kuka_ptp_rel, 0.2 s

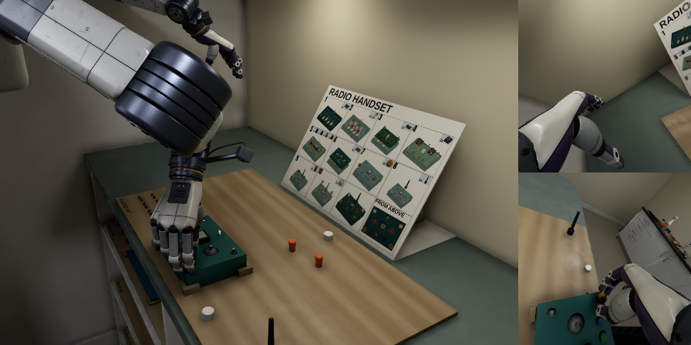R joints 47 59 -91 116 64 -103 -162, 290 -336 69, 0 0 -100, -70 -72 0, 23, tips 15 28 125, 23 66 125, 6 66 125, -10 40 66, -21 39 59. L joints 94 37 -107 90 -122 56 -114, 664 167 269, 0 0 -100, -100 1 0, 96, tips 15 12 123, 21 -106 124, 4 -106 125, -13 -106 122, -28 -104 102. Torso joints 886. Base. Camera 21 -934 509, 53 75 -39, 82 -58 0

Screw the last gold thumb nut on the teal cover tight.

R: PTP_REL {A1 1.34, A2 -0.13, A3 -2.19, A4 0.47, A5 -0.99, A6 0.37, A7 -1.42}
R: GRIP(22.3)
